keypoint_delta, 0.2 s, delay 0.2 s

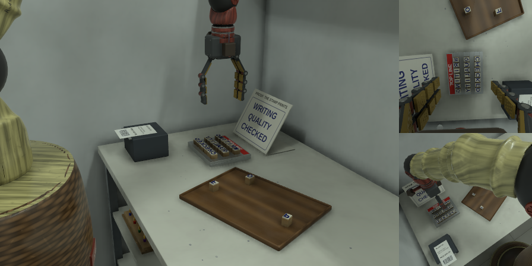R 64 343 1148, 0 100 0, -91 0 -41, 101. Base. Camera 531, 0 37 93, 100 0 0

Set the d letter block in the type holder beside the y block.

done
